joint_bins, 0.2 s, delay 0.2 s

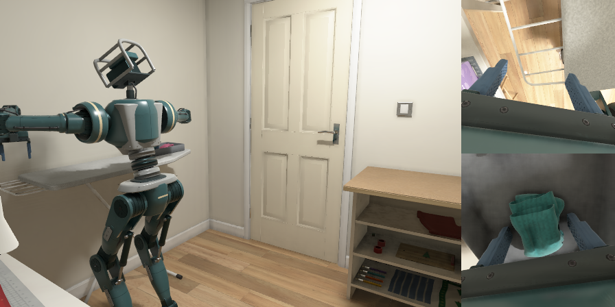R joints 80 72 -87 78 -92 83 -84, 462 -506 907, 1 0 -100, -100 -1 -1, 85. L joints 101 75 -95 110 95 -95 11, 400 369 1007, -1 0 -100, -41 -91 0, 90. Torso joints 395. Base. Camera -1246 1024 1286, 55 -81 -18, -83 -56 0

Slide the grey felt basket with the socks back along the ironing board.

133 129 130 130 128 135 128 198 128 128 128 128 128 128 128 209 128 128 128 128
